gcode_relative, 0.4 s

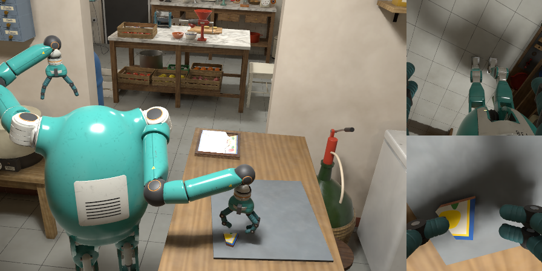R -382 -459 54, 0 0 -100, -56 -83 0, 51, tips 0 -35 132, 12 33 133, -12 33 133. L 415 130 316, 1 0 -100, 0 -100 0, 126, tips 0 75 145, 12 -74 147, -12 -74 147. Base. Camera -1364 33 993, 84 -29 -46, -30 -95 4

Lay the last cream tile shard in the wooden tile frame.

T1 G91 G1 X0.0 Y0.0 Z0.0 A0.0 B0.0 C0.0 S50.8
M100 (base) 60.2 -22.4 -7.2
